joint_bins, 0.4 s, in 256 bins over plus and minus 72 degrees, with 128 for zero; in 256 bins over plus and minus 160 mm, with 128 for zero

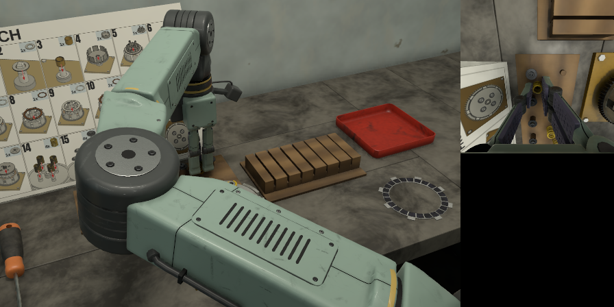R joints -40 101 89 81 79 93 57, 811 -15 35, 0 0 -100, -99 16 0, 17. Torso joints 568. Base. Camera 167 286 538, 71 -41 -57, -51 -86 -3

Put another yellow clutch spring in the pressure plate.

127 132 125 128 124 132 125 30 128 128 128 128
